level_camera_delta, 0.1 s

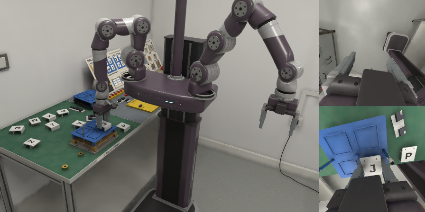R -271 718 1266, 0 100 0, 49 0 87, 52. L 458 494 883, 0 100 0, -88 0 48, 94. Base. Camera 817, 2 43 90, 100 -4 0

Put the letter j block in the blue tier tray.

R501501501500499500490 L500500500 B500500500
